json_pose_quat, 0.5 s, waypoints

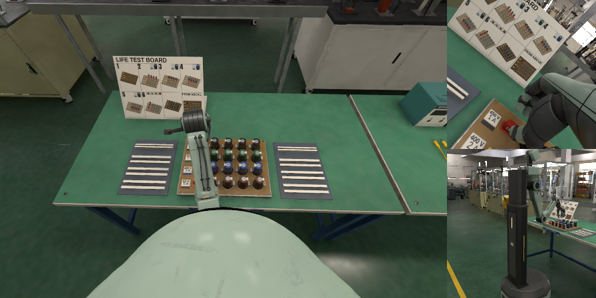R 637 110 99, 1 0 -100, 100 3 1, 31, tips 20 31 149, 31 81 150, 8 81 150, -13 49 79. Base. Head 0 55. Camera 102 0 769, 57 0 -82, 0 -100 0
{"arm": {"position": [0.637, 0.110, 0.099], "rotation": [0.005, 0.695, 0.719, 0.003], "gripper": 0.031, "thumb": [0.020, 0.031, 0.149], "index": [0.031, 0.081, 0.150], "middle": [0.008, 0.081, 0.150], "ring": [-0.013, 0.049, 0.079]}, "base": [0.000, 0.000, 0.000], "head": [0.000, 0.960]}

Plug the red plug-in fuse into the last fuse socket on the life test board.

{"arm": {"position": [0.600, 0.192, 0.142], "rotation": [0.004, 0.655, 0.756, 0.000], "gripper": 0.048, "thumb": [0.020, 0.021, 0.149], "index": [0.031, 0.091, 0.150], "middle": [0.008, 0.091, 0.150]}, "base": [0.000, 0.000, 0.001]}
